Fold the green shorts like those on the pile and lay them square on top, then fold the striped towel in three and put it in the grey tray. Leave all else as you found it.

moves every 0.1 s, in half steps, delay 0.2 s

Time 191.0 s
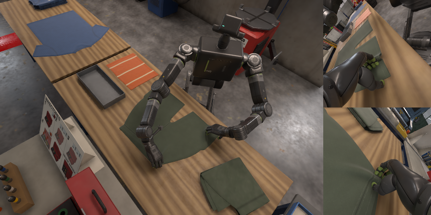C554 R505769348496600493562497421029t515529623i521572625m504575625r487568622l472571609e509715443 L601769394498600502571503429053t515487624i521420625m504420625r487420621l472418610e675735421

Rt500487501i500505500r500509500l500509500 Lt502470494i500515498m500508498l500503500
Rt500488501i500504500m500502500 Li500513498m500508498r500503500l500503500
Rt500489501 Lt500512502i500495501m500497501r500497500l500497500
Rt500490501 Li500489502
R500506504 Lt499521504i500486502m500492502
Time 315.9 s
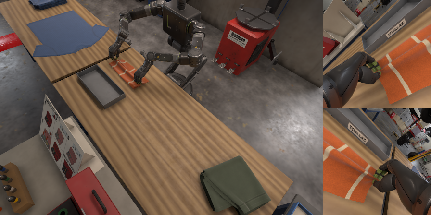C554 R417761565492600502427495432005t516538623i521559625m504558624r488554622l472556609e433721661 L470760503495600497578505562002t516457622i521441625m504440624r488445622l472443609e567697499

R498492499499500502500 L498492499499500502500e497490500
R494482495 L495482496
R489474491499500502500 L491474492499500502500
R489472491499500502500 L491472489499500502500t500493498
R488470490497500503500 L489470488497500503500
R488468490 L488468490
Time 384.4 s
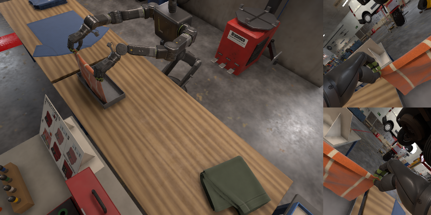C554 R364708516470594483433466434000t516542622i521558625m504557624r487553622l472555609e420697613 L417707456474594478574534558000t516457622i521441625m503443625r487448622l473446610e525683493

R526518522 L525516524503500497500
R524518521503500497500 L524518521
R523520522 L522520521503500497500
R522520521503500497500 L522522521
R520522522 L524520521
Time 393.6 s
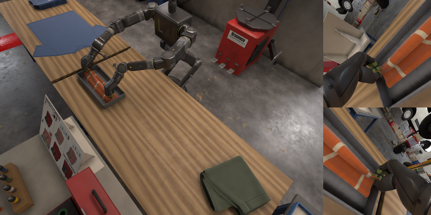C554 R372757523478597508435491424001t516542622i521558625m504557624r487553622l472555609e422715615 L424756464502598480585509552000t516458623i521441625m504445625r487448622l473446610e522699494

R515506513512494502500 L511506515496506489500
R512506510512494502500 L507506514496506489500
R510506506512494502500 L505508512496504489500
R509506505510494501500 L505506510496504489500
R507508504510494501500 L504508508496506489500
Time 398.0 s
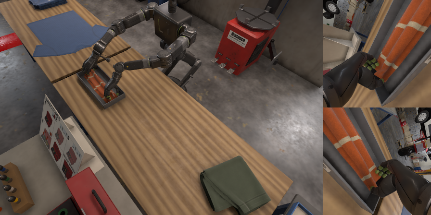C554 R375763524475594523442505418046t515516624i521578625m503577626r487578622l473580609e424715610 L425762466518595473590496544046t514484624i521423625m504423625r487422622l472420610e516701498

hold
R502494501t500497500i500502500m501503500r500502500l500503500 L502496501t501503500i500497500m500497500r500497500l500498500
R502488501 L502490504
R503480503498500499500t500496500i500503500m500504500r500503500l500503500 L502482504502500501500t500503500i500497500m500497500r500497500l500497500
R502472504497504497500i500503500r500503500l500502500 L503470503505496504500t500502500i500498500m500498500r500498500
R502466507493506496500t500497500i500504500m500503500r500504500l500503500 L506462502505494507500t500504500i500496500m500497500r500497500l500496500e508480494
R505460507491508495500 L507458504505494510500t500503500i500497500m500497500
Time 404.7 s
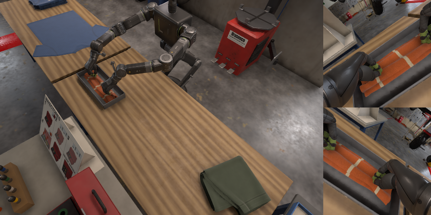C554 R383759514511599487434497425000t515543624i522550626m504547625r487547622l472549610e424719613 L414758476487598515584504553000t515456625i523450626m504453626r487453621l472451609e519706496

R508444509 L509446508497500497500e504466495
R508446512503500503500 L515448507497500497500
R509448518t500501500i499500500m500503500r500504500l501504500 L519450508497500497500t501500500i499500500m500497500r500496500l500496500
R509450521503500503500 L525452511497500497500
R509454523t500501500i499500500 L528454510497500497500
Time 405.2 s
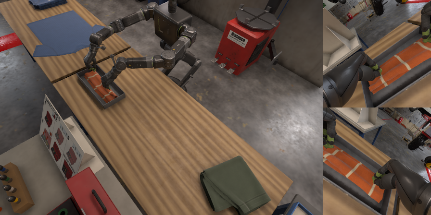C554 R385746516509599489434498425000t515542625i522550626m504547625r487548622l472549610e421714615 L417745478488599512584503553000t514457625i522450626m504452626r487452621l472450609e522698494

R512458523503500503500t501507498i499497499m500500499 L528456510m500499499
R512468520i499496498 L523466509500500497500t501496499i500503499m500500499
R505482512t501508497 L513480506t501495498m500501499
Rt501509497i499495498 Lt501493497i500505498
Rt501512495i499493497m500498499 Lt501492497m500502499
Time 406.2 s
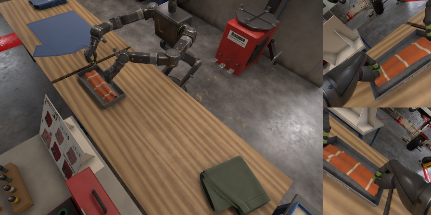C554 R387737521508599490434498425000t514544624i521552626m504550625r487551622l473553610e419711619 L423736480490599511584502553000t514455624i522448626m504450625r487449621l472447609e527693491

Lt502494498i499506498m501502499
Rt502511496i499492497m500498499 Lt502495498i499505498
Lt501496498m501501499
Lt501493498i499505498m500502499
Ri500492497 Lt502490496i499507497
Rt502510496 Lt502488496i499508497m500503499
Lt502490497i499507498
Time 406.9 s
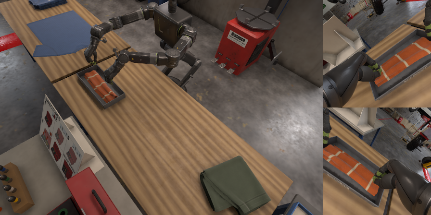C554 R387737521508599490434498425000t514544624i521552626m504550625r487551622l473553610e419711619 L423736480490599511584502554000t514456624i522448626m504450625r487449621l472447609e527693491

Lt502490496
Rt502511496 Lt502493498i499506498m500502499
Lt501497499i499504498m500501499
hold
Lt501498499i499501499
Lt502496499
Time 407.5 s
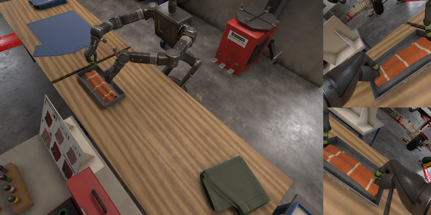C554 R387737521508599490434498425000t514544624i522552626m504550625r487551622l473553610e419711619 L423736480490599511584502553000t514458625i521450625m504450625r487449621l472447609e527693491

Lt502494498i500502499
Lt502491497i500503498m500501499
Li500503499m500501500
Lt502494498i499501499
hold
hold
Lt502492498i500503499
hold
hold
Lt502494498i500501499
Lt502496499
Lm500500499
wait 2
Lt502494498
Lt502493498m500501500
hold
Lt502493498i500502499
Lt502495499i500501500
Lt502496499
Li499500500
Lt502494498i499502499
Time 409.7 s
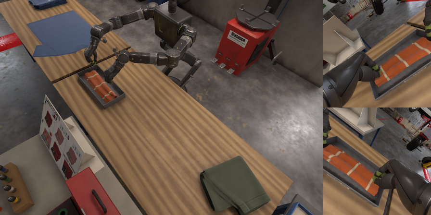C554 R387737521508599490434498425000t514544624i522552626m504550625r487551622l473553610e419711619 L423736480490599511584502553000t513458625i522450625m504450625r487449621l472447609e527693491

Li499503499
Lt502494498
Lt502493498i500503499
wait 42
L504506495496500499500t502495498i500501499
L505514488493498496500t502497499i500498500m501500500r500499500l500499500
L507522485490496494500t502506500i500494500m500493500r500493500l499494501
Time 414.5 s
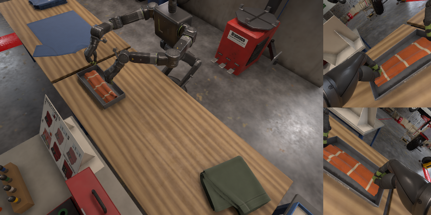C554 R387737521508599490434498425000t514544624i522552626m504550625r487551622l473553610e419711619 L423736479490599511584503553000t513457625i521450626m504450625r487449621l472447609e527693491

L507524485490496494500t502501500i500497500m500497500r500498500l500498500
L507526485488496492500t501507500i500492500m500493500r500493500l500494500
L504526485488494492500t500502500i500498500m500499500r500499500l501499500e485500508
L505526488488494492500t500507500i500493500m500494500r500493500l500493500
L502526491488496492500t500502500i500499500m500498500r500498500l500498500
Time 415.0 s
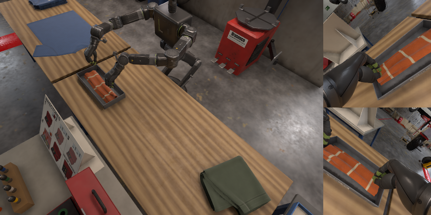C554 R387737521508599490434498425000t514544624i522552626m504550625r487551622l473553610e419711619 L424743475496600501583503556003t515462624i521444626m504444625r487444621l472442609e526694492

L501530493486496491500t500507500i500493500m500493500r500493500l500493500
L500532494488494492500t500502500i500498500m500498500r500499500l500499500
L500532497492496494500t500507500i500493500m500493500r500494500l500493500
L500532497494498495500t500509500i500491500m500491500r500491500l500491500
L500530497t500509500
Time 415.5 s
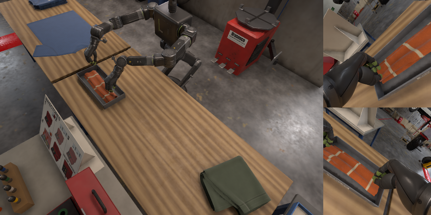C554 R387737521508599490434498425000t514544624i522552626m504550625r487551622l473553610e419711619 L424751472503600491580503559015t515468624i521438626m504438625r487438621l472436609e521696494

L500530500
L500528500
L498528499
L500528500
L500522500
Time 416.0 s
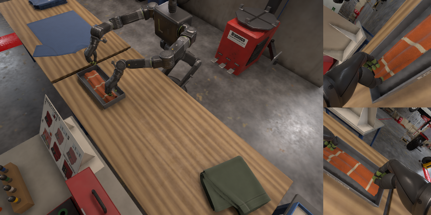C554 R387737521508599490434498425000t514544624i522552626m504550625r487551622l473553610e419711619 L424760471504599489580503560033t515477624i521430626m504429625r487429621l472427609e520701496

L502512501
Le495498503
hold
hold
hold
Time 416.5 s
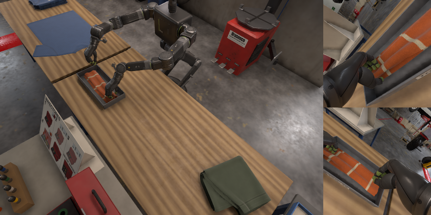C554 R387737521508599490434498425000t514544624i522552626m504550625r487551622l473553610e419711619 L424764471505599489580503560033t515477624i521429626m504429625r487429621l472427609e519702496

Lt500498500i500502500r500505500l500504500
Lt501493499i500504499m500501500r500507500l500506500
Lt500497500i500503500m500502500r500502500l501502500
Lt500497499i500503499m500501500r500503500l501504500
Lt500494498i499504499m500502499r500503500
L502496501t501488497i499507498m500503499l500504500
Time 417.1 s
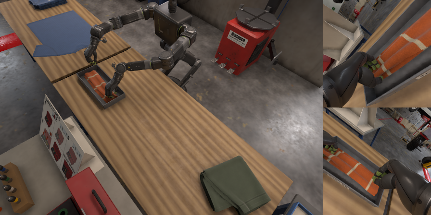C554 R387737521508599490434498425000t514544624i522552626m504550625r487551622l473553610e419711619 L424764471504599489580503560027t515473624i521433625m504431625r487433622l472431609e519702496

Lt501488497m500504499
Li500504499
Lt500495499i500503500m500502500r500502500l500502500
Li500503500m500502500
Li500503500r500502500l500502500
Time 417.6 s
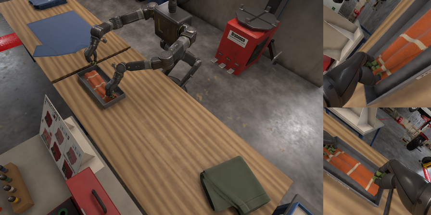C554 R387737521508599490434498425000t514544624i522552626m504550625r487551622l473553610e419711619 L424764471504599489580503560009t516461621i521439624m504435624r487437622l473435609e519702496

Lt500497499i500504499m500502500r500502500l500502500
Lt500496499m500502500r500502500l500502500
Ll500502500
Li500504499m500502500r500502500
Lt501496499l500501500
L502496501t501495499l500501500
L502492501i500505499m500501500r500501500l500501500
L503486503501498498500m500501500l500501500
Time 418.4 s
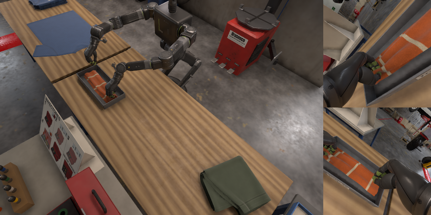C554 R387737521508599490434498425000t514544624i522552626m504550625r487551622l473553610e419711619 L424764471504599489580503560005t516460621i521441624m504439624r487442622l472439609e519702496

L505482504503498497500t500495499i500506499m500502500r500501500l500501500
L502482504503500497500t500494498r500502500l500502500
L502484501i500506498
L500490500503500497500t500493498i499507498m500502500r500502500l500502500
L500498500
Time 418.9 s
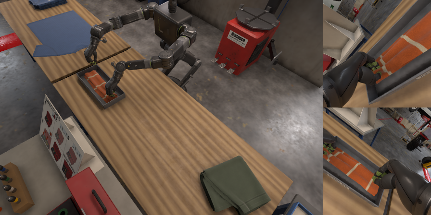C554 R387737521508599490434498425000t514544624i522552626m504550625r487551622l473553610e419711619 L424761471506599491580501560004t516460622i521441625m504440624r487443622l472441609e519700496

L498504499504500495500m500502499
L497506497504498495500t500492497i500508498m500502499r500501500l500501500
L494506495504498495500
L494506495503500497500
L492506494r500501500
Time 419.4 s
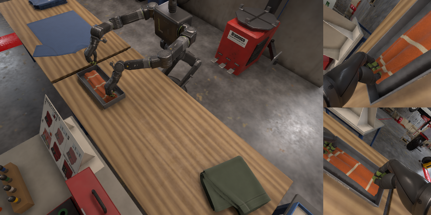C554 R387737521508599490434498425000t514544624i522552626m504550625r487551622l473553610e419711619 L423761471510599494579496561004t516460623i521442625m504441624r487445622l472443609e515701499

L492506494501500498500t501491497
L494506492
L494504492l500501500
L495500493m500502499
L498498499500500500500i499508497
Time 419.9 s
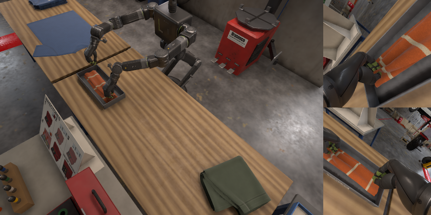C554 R387737521508599490434498425000t514544624i522552626m504550625r487551622l473553610e419711619 L420764468512599495579494561003t516460623i521442625m504441624r487446622l472444609e511703503

hold
hold
hold
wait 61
L506494505
L509490508
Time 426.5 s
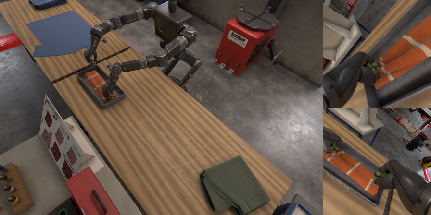C554 R387737521508599490434498425000t514544624i522552626m504550625r487551622l473553610e419711619 L420764468512599495579493561003t516460623i521442625m504442624r487446622l472444609e510704503

L512488508
L514488509499500502500
L514492512
L515496513
L515498516
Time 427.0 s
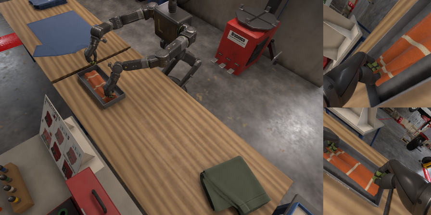C554 R387737521508599490434498425000t514544624i522552626m504550625r487551622l473553610e419711619 L422762470511599495579494561003t516460623i521442625m504442624r487446622l472444609e514702500

L517500514
L514500512
L510500506
L505500504
L503502503501500498500
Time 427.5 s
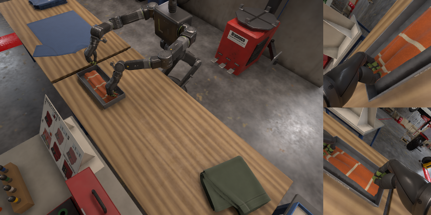C554 R387737521508599490434498425000t514544624i522552626m504550625r487551622l473553610e419711619 L425762472511599495579494561003t516460623i521442625m504442624r487446622l472444609e518702497

L502502504
L502502504501500498500m501502500
L502500501t500495498i500506498m501501500r500498500l500498500
Lt500503501i500500499m500498501r500494500l500494500
L500496500t499513502i500492500m500491501r501492499l500489500
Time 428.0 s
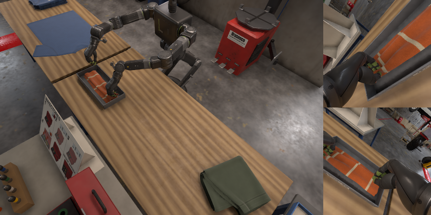C554 R387737521508599490434498425000t514544624i522552626m504550625r487551622l473553610e419711619 L425763473512599496579493561003t516460623i521442625m504442624r487446622l472444609e517702497

L500494500t499508502i500497500m500496501r500494500l500493500
Lt500512501i500492500m500493500r500491500l500491500
L500496500t500512500i500490500m500491500r500489501l500489500
Li500489500m500490500r500489500l501489500
L500496503t500501500i500499500m500500501r500499500l501499500
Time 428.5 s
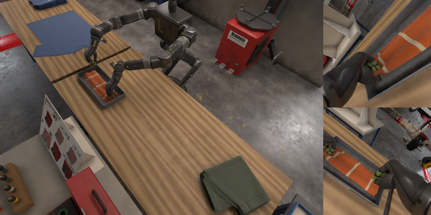C554 R387737521508599490434498425000t514544624i522552626m504550625r487551622l473553610e419711619 L425763472512599496579493561026t515474625i521433625m504433625r487433621l472431609e517702498

L503482503499500502500t500502500i500498500m500498500r500497500l500498500e498486499
L503468503t500502500i500498500m500498500r500497500l500498500
L504458501497500503500t500506500i500493500m500493499r500493500l500493500
L506458502497500503500t500502500i500499500m500498500r500498500l500498500
L506454502499500504500t500506500i500495500m500495500r500495500l500495500
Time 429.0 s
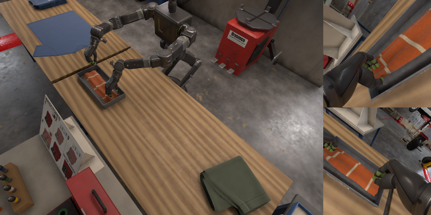C554 R387737521508599490434498425000t514544624i522552626m504550625r487551622l473553610e419711619 L425758472511599495579494561040t515480624i521426625m504426625r487425622l472423609e518699497

L506454502500500506500t500502500i500498500m500498500r500498500l500498500
L510452503502500507500t500507500i500493500m500493500r500492500l500494500
L514452502503500505500t500502500i500498500m500499500r500498500l500499500
L519454503505500507500t500507500i500494500m500494500r500494500l500494500
L520456504505500507500t500502500i500499500m500498500r500499500l500498500
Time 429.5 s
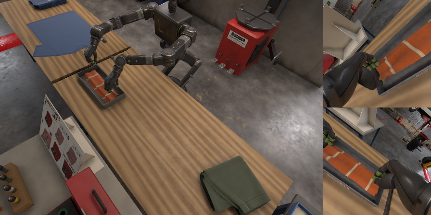C554 R387737521508599490434498425000t514544624i522552626m504550625r487551622l473553610e419711619 L427747473506600495579498561052t515487624i521420625m504419625r487419622l472417610e522694494

L523456504505500507500t500507500i500493500m500493500r500493500l500493499e530478486
L523458504505502507500t500502500i500498500m500498500r500498500l500499500
L525462505503502505500t500507500i500493500m500493500r500493500l501496500
R502496501 L523468507503500505500i500495500r500495500l501498500
L515478504l500496499
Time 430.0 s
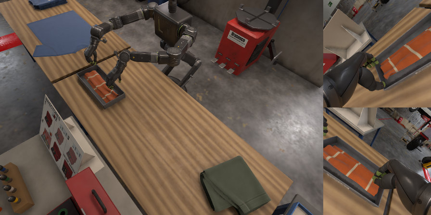C554 R387737521508599490434498425000t514544624i522552626m504550625r487551622l473553610e419711619 L432737473500600499580500560063t515492625i521414625m504414625r487413622l472412609e531689490

Lm500498500
hold
hold
hold
hold
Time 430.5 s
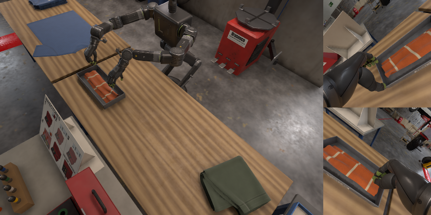C554 R387737521508599490434498425000t514544624i522552626m504550625r487551622l473553610e419711619 L434734474499600500580501560072t515497624i521410625m504409625r487409622l472408608e533688489

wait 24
L496506505503500497500t500496500i500505500m500505500r500505500l500505501
L494516508507500495500t500493500i500508500m500508500r500507500l500507501
L491522511508500494500t500488500i500512500m500512500r500512500l500512501
L492522509508500494500t500489500i500512500m500512500r500512500l500507500
L491524508508498494500t500490500i500512500m500512500r500512500l500509500
L491528508508498494500t500490500i500512500m500512500r500512500l500511500
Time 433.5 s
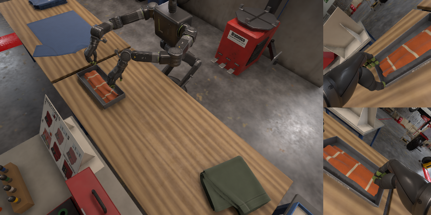C554 R387737521508599490434498425000t514544624i522552626m504550625r487551622l473553610e419711619 L432738475503600504580495560054t515488625i521419625m504419625r487418622l472418610e529690490

L491528508508500494500t500490500i500512500m500512500r500512500l500511500
L493528505508500494500t500497500i500505500m500505500r500506500l500504500
L494530500508498494500t500496500i500506500m500506500r500506500l500505500
L496530499t500496500i500506500m500505500r500506500l500505500
L496530499503500497500t500495500
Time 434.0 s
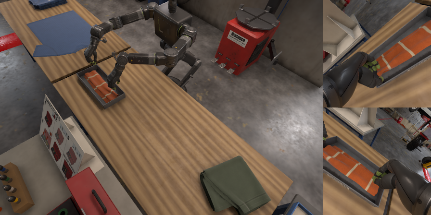C554 R387737521508599490434498425000t514544624i522552626m504550625r487551622l473553610e419711619 L430746476509599512578486560027t515476625i521435626m504434625r487434622l472430609e523694493

L497530497t500494500i500506500m500506500r500506500l501506500
L498528499t500494500i500506500m500506500r500506500l500506500
L498528499499500502500t500494500i500506500m500506500r500506500l500506500e495510503
L498524499t500494500i500507500m500506500r500506500l500506500
L498520499t500494500m500506500r500505500l500506500
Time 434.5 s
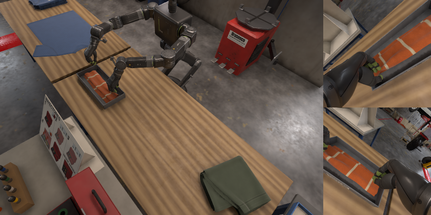C554 R387737521508599490434498425000t514544624i522552626m504550625r487551622l473553610e419711619 L428754476511598514578483560010t515469625i521444626m504443626r487443622l472439610e521698494

L498516499t500494499l500506500
L497512497t500494499
L494510495t500494499i500502499m500502499r500502499l501504500
L494512495t500496500i500504498m500504499r500504500l501504500
L494512492t500496501i500504499m500504500r500504500
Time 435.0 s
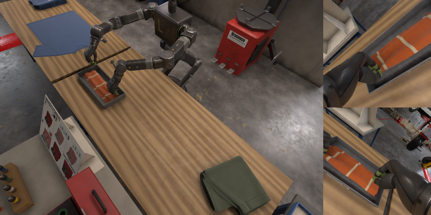C554 R387737521508599490434498425000t514544624i522552626m504550625r487551622l473553610e419711619 L427759475510599514578483560000t515461624i521449626m504450626r487449622l472447610e519701496

L492510491t500495500i500504499m500503500
L489510488t500493499
L488510490t501494498i499503499m500502499
L488510492t501489496i499506498m500503498
L491508492t502484494i499508497m501505497
